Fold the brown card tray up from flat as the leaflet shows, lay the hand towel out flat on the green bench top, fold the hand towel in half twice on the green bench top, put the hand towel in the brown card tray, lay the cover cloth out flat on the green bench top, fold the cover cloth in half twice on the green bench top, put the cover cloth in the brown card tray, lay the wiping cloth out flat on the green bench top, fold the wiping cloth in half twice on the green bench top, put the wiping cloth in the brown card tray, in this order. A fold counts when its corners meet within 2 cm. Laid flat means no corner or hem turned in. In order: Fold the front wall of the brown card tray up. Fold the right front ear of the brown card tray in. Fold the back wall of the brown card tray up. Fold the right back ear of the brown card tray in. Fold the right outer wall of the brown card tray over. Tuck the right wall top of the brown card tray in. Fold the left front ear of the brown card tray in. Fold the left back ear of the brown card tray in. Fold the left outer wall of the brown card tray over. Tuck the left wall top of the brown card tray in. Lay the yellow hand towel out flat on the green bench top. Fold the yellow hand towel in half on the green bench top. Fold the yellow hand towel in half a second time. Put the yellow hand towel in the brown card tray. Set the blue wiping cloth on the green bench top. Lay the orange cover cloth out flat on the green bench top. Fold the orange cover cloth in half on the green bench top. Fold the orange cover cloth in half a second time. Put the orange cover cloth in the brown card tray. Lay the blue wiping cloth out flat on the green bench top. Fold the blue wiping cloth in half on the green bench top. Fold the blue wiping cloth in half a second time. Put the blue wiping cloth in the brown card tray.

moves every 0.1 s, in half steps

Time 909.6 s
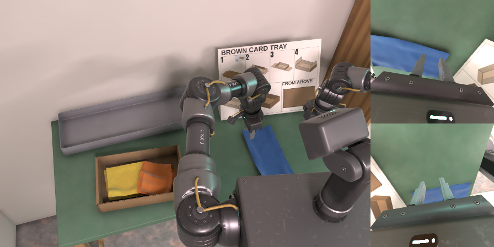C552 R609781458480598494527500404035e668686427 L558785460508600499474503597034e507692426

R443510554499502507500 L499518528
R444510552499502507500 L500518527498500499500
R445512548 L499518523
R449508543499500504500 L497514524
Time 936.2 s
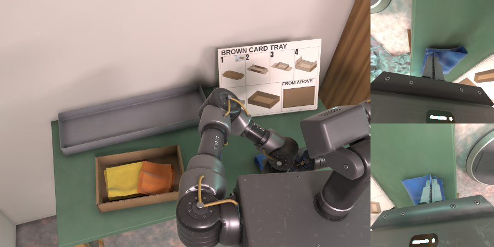C552 R595795425486593535523537410002e652703430 L575793418517589542471464588003e522702423

hold
R502502501
R497500503 L494500500
R496500505501500498514 L491500498499500502514
R497500500496500499507 L493498496497500500508
R501502496490500496513 L497498492493502499518
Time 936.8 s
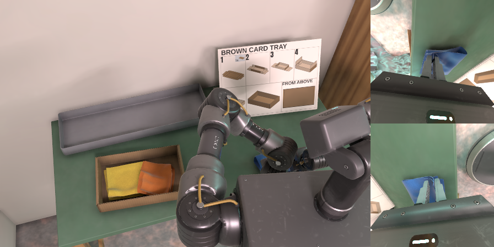C552 R595795425487593534524536410016e652703430 L574793418516589541471464589013e521702423

R502500491481500494500e497482503 L502500489489502498500
R504500490478500494515 L505500485487502497509
R506498487478500494500 L505498485487502497500
R512498484480500493500 L503496484490502496500
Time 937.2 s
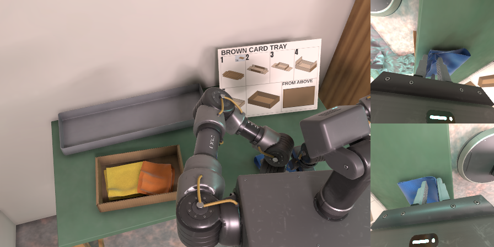C552 R595795423490597521524523406024e652700430 L575793415519592534471472592024e517702424

R512496484482500493500 L502494486490502496500
R510498485485500493500 L498490487490500496500
R506500487487500491500 L491480489490500496500
R505502488487500491500 L482470490491502495500e465472507
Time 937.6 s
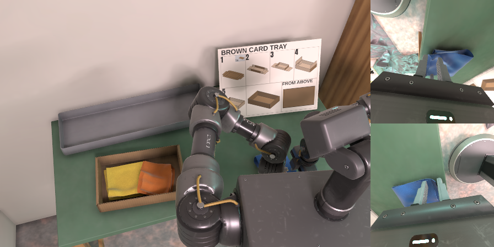C552 R598795421495599512525513404024e652698430 L575792413521594528471478593024e513701424

R504506493490500494500 L472466489491502495500
R504512495494500498500 L464470493491502498500
L460474494490502499500
L462476498489502501500
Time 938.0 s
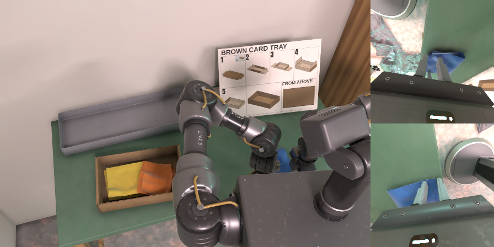C552 R598797419498600505526506404024e651699430 L568785411523595521472486595024e503695425

R500490500 L466482502490500502500
R501480498 L470488503492500503500
R503474500500500503500 L479492506
R507472498502500504505 L488494505496500502500
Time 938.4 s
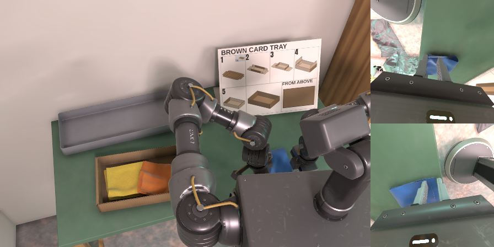C552 R598794419498600505526506404024e652696431 L562782411522596516473490596024e495692425

R511466502503500508500 L493496505497500503500
R517462504502500513503 L493496505497500503500
R525462511501500514500 L495496503
R528466514501500514500e572476478 L497498503
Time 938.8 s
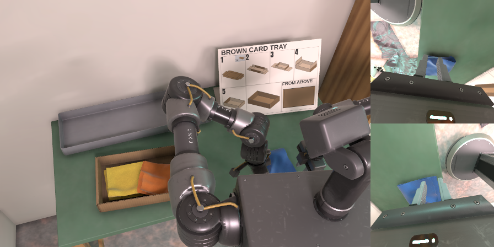C552 R602786420490599507525509404028e662692428 L560781412521597514473492596024e494691425

R526474512499500513500 L497500500
R519482509498498509500 L497500500
R512490505
hold
